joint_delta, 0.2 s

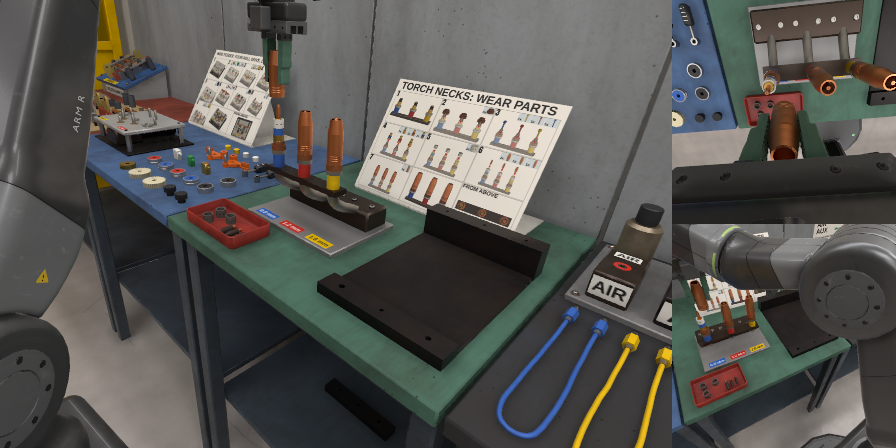R joints -27 41 38 0 101 35, 632 220 290, 0 0 -100, -13 -99 0, 28. Torso joints 413. Base. Camera 56 -346 390, 73 52 -45, 60 -80 5

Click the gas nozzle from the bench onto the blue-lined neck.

R494539443500516506490 B500500500
